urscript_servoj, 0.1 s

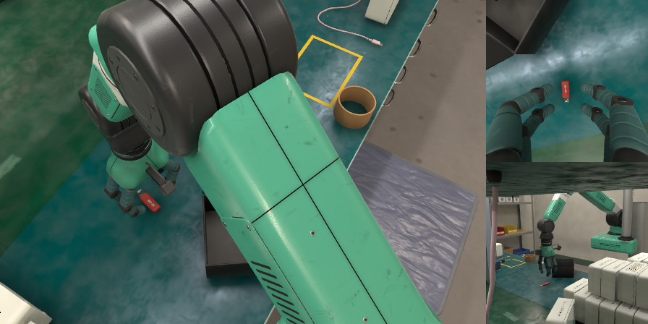R joints -70 51 96 0 33 -96, 240 487 74, 0 -1 -100, -97 25 0, 42, tips 19 -29 146, 18 29 146, -18 29 147, -18 -29 147. Torso joints 803. Camera 10 186 765, 46 23 -86, 51 -86 4
servoj([-1.2162, 0.8903, 1.6792, 0.0008, 0.5783, -1.6722])
rq_move(170)
set_thumb([0.019, -0.029, 0.146])
set_index([0.018, 0.029, 0.146])
set_middle([-0.018, 0.029, 0.147])
set_ring([-0.018, -0.029, 0.147])
set_torso([0.803])

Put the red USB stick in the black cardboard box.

servoj([-1.2174, 0.9422, 1.6421, -0.0085, 0.5563, -1.6893])
rq_move(169)
set_middle([-0.018, 0.029, 0.146])
set_ring([-0.018, -0.029, 0.146])
